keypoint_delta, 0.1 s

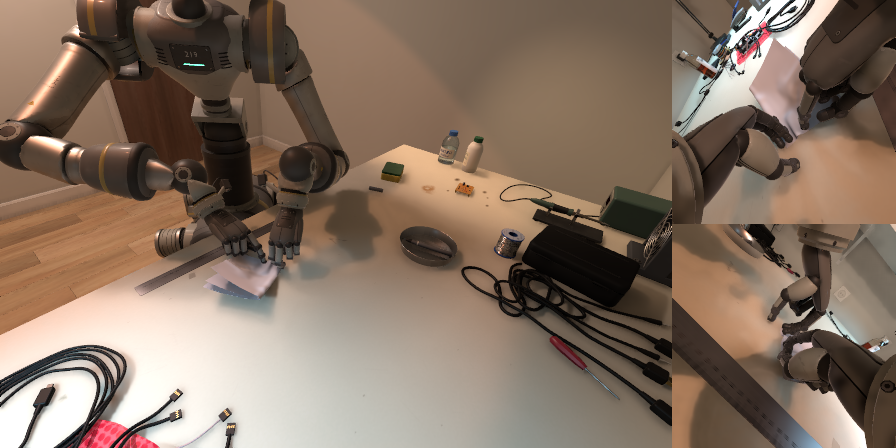R -174 462 534, 13 99 -8, 83 -15 -53, 0, tips 27 66 80, 24 92 102, 5 34 54, -8 32 49, -18 31 46. L -86 448 524, 2 99 13, 18 -13 98, 22, tips 13 -22 104, 20 -56 105, 5 -57 105, -8 -34 55, -18 -33 50. Camera 1202, 4 56 83, 100 -7 0

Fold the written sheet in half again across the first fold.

R504503499497500500497501500t500500500i501500500m500500500r500500499l500500501 L500504500500498505498500497t500500500i501495501m500500499r500501500l500500500
